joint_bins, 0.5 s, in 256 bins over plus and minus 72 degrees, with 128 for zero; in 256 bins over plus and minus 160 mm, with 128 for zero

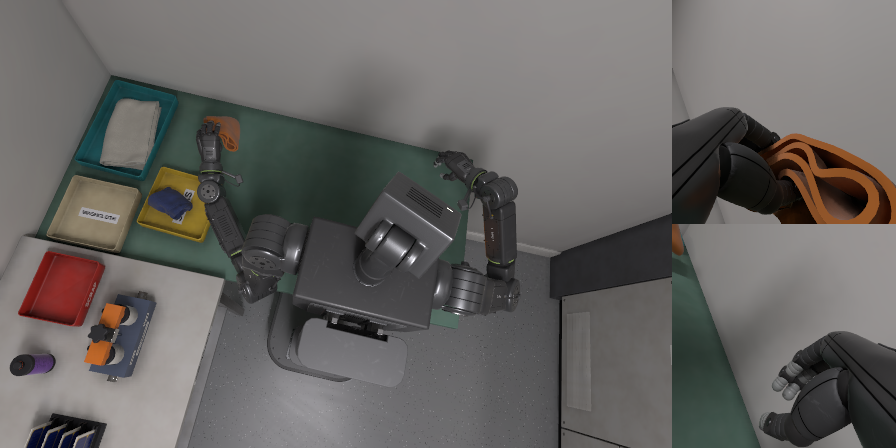R joints 11 41 0 133 -115 74 173, 447 -182 242, 25 24 -94, 67 66 34, 21, tips 13 22 105, 17 56 105, 4 56 105, -11 56 102, -23 58 92. L joints -13 3 44 109 115 -23 -97, 432 490 174, 89 27 -36, -35 -11 -93, 7, tips 14 -28 105, 21 -47 106, 3 -48 107, -11 -45 103, -24 -40 92. Torso joints 760. Base. Camera -118 111 1213, 32 -3 -95, 22 -97 11

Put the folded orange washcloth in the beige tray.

128 128 128 128 128 128 128 66 128 128 128 128 128 128 128 128 128 128 128 128 128 128 128 118 142 142 119 131 136 139 0 128 128 128 128 129 128 128 128 128 128 128 128 128 128 128 129 128 128 128
